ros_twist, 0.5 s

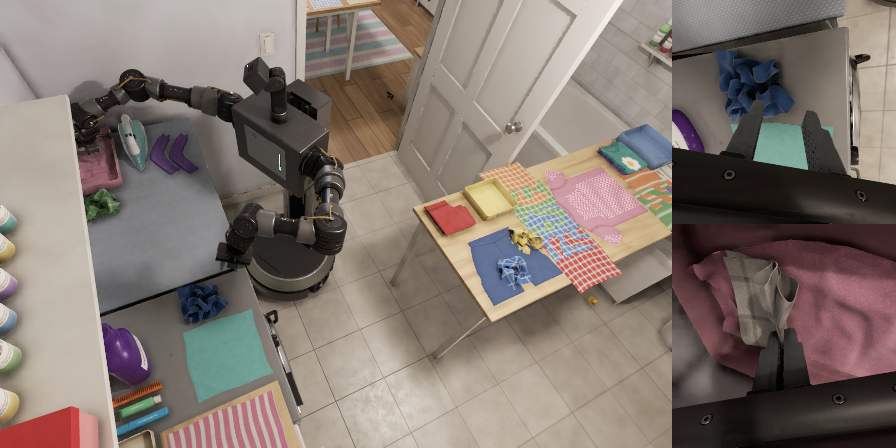R 513 -751 898, 6 -48 -87, 23 86 -46, 3. L 547 221 1032, 20 -24 -95, -61 73 -31, 38. Base. Camera 868 804 2238, -49 -29 -83, -62 78 9

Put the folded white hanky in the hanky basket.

right_twist: {linear: {x: 0.029, y: 0.056, z: -0.043}, angular: {x: -0.25, y: 0.30, z: 0.13}}
right_gripper: {position: 0.003}
left_twist: {linear: {x: 0.000, y: 0.000, z: 0.000}, angular: {x: 0.00, y: 0.00, z: 0.00}}
left_gripper: {position: 0.038}
cmd_vel: {linear: {x: 0.000, y: 0.000}, angular: {z: 0.000}}
